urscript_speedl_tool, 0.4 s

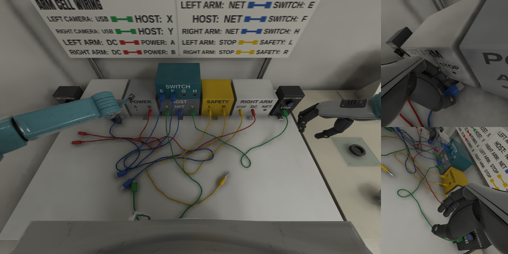R 359 373 244, 0 100 0, -77 0 64, 28, tips 16 25 124, 24 68 125, 7 69 125. L -328 530 406, 6 99 11, 85 1 -53, 15, tips 15 -30 124, 24 -61 126, 7 -59 125. Base. Head 0 55. Camera 546, 0 82 57, 100 0 0

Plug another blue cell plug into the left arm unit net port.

speedl(in_tool([0.000, 0.000, 0.000, 0.00, 0.00, 0.00]), a=5) # right
rq_move(182) # right
set_thumb([0.000, 0.000, 0.000]) # right
set_index([0.000, 0.000, 0.000]) # right
set_middle([0.000, 0.000, 0.000]) # right
speedl(in_tool([0.000, 0.000, 0.000, 0.00, 0.00, 0.00]), a=5) # left
rq_move(255) # left
set_thumb([0.004, -0.054, -0.019]) # left
set_index([-0.004, 0.027, -0.009]) # left
set_middle([-0.002, 0.017, -0.014]) # left
set_base([0.000, 0.000, 0.000])
set_head([0.00, 0.00])
